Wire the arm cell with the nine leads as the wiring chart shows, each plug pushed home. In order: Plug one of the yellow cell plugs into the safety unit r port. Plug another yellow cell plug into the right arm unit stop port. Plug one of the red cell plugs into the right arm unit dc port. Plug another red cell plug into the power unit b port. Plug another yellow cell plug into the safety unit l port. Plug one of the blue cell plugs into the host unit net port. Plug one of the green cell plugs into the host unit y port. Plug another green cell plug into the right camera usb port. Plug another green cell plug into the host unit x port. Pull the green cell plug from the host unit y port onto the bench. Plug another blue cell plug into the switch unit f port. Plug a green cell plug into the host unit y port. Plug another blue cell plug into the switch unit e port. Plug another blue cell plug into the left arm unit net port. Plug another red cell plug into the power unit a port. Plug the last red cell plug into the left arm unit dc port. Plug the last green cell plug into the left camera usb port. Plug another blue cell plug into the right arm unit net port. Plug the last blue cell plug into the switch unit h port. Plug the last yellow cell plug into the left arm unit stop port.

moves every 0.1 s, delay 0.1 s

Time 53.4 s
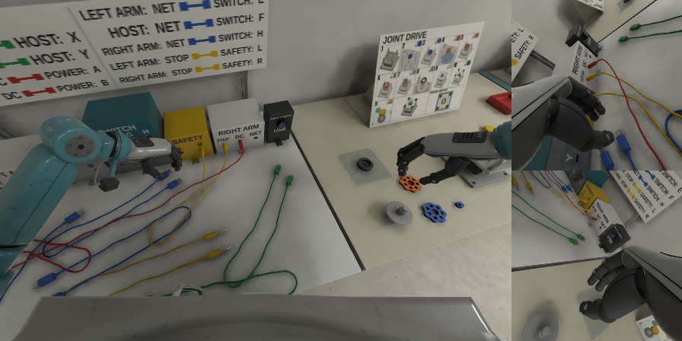C556 R589595311500600500423500564028t516526625i524568625m506569625e636536232 L438614325497600504431501427028t516475625i524431625m506432625e389590252 E500555

L442500467500473500500e482487440
L441501469499473501500e492490442
L441501469499473501500e503496445
L441501467499473501500e511501448
L441500466499473500500e517504453
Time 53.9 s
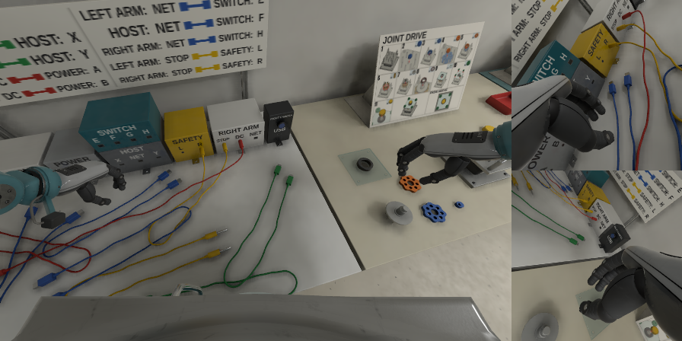C556 R589595311500600500423500564028t516526625i524568625m506569625e636536232 L407614308496600502474501404028t516475625i524431625m506432625e382585220 E500555

L441501464499473500500
L442501462499474501500
L443501460499475501500
L444501459499475500500
L445501459499476500500
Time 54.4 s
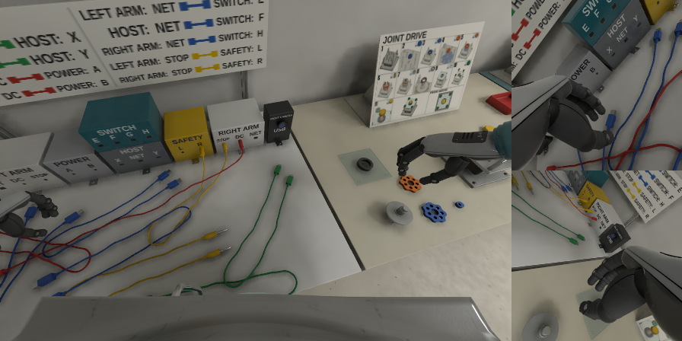C556 R589595311500600500423500564028t516526625i524568625m506569625e636536232 L373613286496600500525501403028t516475625i524431625m506432625e394586195 E500555

L445501459499477500500
L445503460499478500500
L447506461499480500500
L451511466499483501500
L458516471499486501500
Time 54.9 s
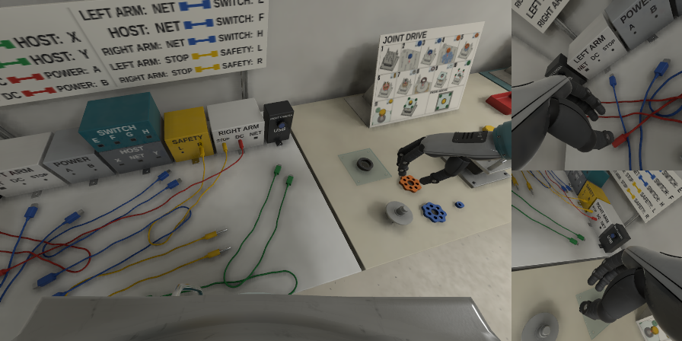C556 R589595311500600500423500564028t516526625i524568625m506569625e636536232 L348614268497600498556500417028t516475625i524431625m506432625e398585190 E500555

L468517477500490500500
L477515484500494500500
L488509492
hold
L500501500500499500500
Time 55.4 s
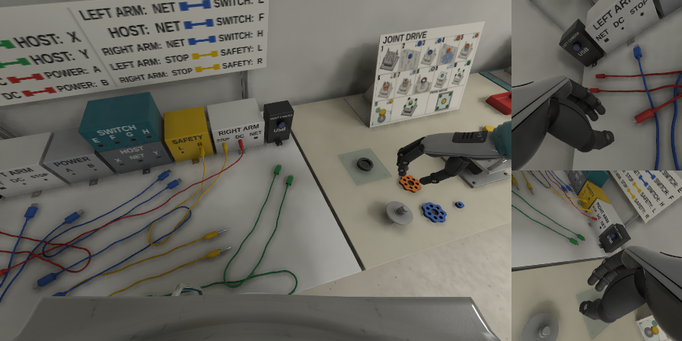C556 R589595311500600500423500564028t516526625i524568625m506569625e636536232 L335620259497600497566500425028t516475625i524431625m506432625e399586190 E500555

hold
hold
L506500504500503501500
L513499510500506501500
L520499515500510500500
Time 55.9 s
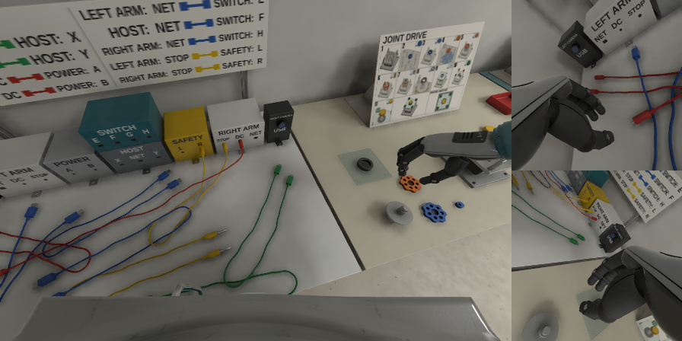C556 R589595311500600500423500564028t516526625i524568625m506569625e636536232 L336620260496600497565500424028t516475625i524431625m506432625e399586190 E500555

L523499517499512500500
L520499515499511500500
L515499510500507500500
L508500505
hold
